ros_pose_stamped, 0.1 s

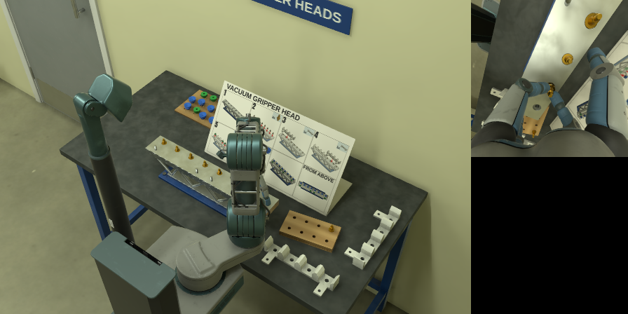R 423 79 137, -1 0 -100, 96 -28 -1, 6, tips 0 -12 157, 97 0 156, 0 13 157, -98 0 156. Base. Camera -600 -693 1579, 54 44 -71, 61 -80 -3
pose: {position: {x: 0.4226, y: 0.0785, z: 0.1369}, orientation: {x: -0.799, y: -0.601, z: 0.002, w: 0.002}}
gripper: {position: 0.0060}
thumb: {thumb_x: 0.0000, thumb_y: -0.0119, thumb_z: 0.1570}
index: {index_x: 0.0972, index_y: 0.0000, index_z: 0.1557}
middle: {middle_x: 0.0000, middle_y: 0.0131, middle_z: 0.1568}
ring: {ring_x: -0.0977, ring_y: 0.0000, ring_z: 0.1558}
base: {forward: 0.0000, left: 0.0000, turn_left: 0.000}

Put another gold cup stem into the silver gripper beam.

pose: {position: {x: 0.4225, y: 0.0785, z: 0.1306}, orientation: {x: -0.799, y: -0.601, z: 0.002, w: 0.002}}
gripper: {position: 0.0000}
thumb: {thumb_x: 0.0000, thumb_y: -0.0010, thumb_z: 0.1516}
index: {index_x: 0.0973, index_y: 0.0000, index_z: 0.1556}
middle: {middle_x: 0.0000, middle_y: -0.0043, middle_z: 0.1464}
ring: {ring_x: -0.0976, ring_y: 0.0000, ring_z: 0.1559}
base: {forward: 0.0001, left: 0.0000, turn_left: 0.000}
